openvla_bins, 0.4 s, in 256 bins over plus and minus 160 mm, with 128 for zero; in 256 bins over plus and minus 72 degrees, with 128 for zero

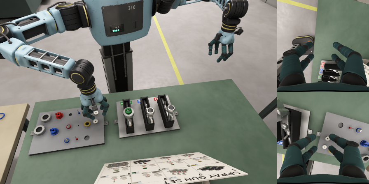R -181 88 701, 5 71 70, -91 32 -26, 32, tips 19 -25 131, 19 23 131, -19 23 131, -19 -24 131. L 403 -185 812, 1 71 71, 31 67 -68, 49, tips 19 33 131, 19 -33 131, -19 -33 131, -19 33 131. Base. Camera 715, 1 -64 -77

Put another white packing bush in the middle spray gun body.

118 151 164 126 92 86 74 128 128 128 128 128 128 128 128 128 128 128 128 128 128 128 128 128 128 113 128 128 128 128 128 128 128 128 128 128 128 128 128 128 128
